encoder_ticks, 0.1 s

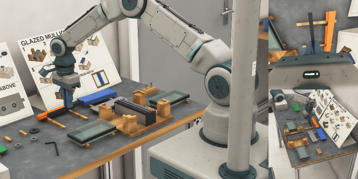R joints -1 57 17 70 -18 55 -70, 692 118 914, 1 0 -100, 100 2 1, 10. Torso joints 580. Base. Camera -609 947 1558, 70 -62 -36, -67 -74 -3
2033,2698,2242,2844,1845,2675,1248,10,580,0,0,2048

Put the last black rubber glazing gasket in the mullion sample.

2035,2669,2248,2841,1852,2709,1244,0,580,0,0,2048
